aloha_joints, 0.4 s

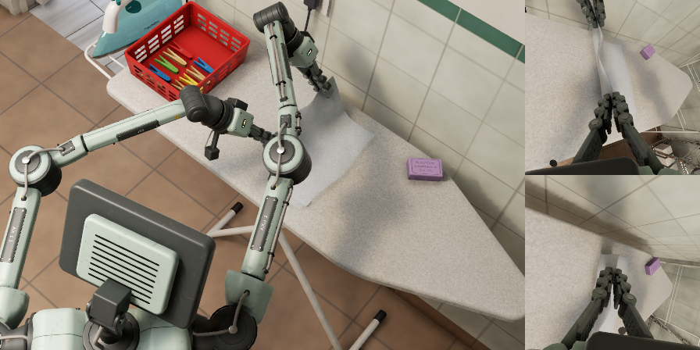R joints 109 25 -113 31 75 -109 35, 676 -486 981, -19 -56 -80, -59 -59 55, 4. L joints 99 -8 -80 67 -78 56 -140, 535 -347 983, 7 -72 -69, -59 -59 55, 3. Torso joints 270. Camera -446 -124 2397, 53 -11 -84, -10 -99 7
[1.720, -0.137, -1.394, 1.168, -1.367, 0.973, -2.445, 0.03, 1.902, 0.443, -1.970, 0.534, 1.316, -1.905, 0.618, 0.03, 0.270]

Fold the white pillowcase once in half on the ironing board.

[1.685, -0.112, -1.413, 1.182, -1.381, 0.962, -2.470, 0.05, 1.854, 0.410, -1.952, 0.491, 1.313, -1.876, 0.634, 0.06, 0.270]
